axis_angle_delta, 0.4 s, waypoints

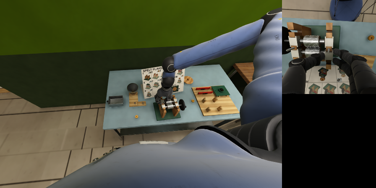R 499 -278 152, -1 -4 -100, 12 99 -4, 21, tips 0 -23 176, 15 20 178, -15 22 178. Base. Camera 125 -22 903, 53 -11 -84, -20 -98 0

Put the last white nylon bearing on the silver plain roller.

position: 0.0 0.0 0.1; gripper: 2.6; thumb: 0.0 -0.2 0.0; index: 0.0 0.2 0.0; middle: 0.0 0.3 0.0
base: 0.0 0.0 0.0
